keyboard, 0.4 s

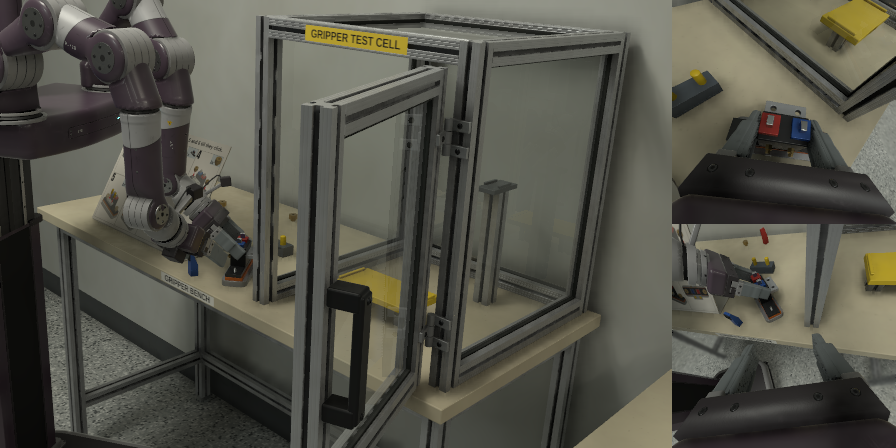R -243 580 1505, 34 62 71, 90 0 -43, 76. L -190 644 1729, 74 66 -8, -10 0 -99, 64. Base. Camera 711, 1 32 95, 100 -4 0

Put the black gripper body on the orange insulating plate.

R> x1 L> a3 s15 e7 x10
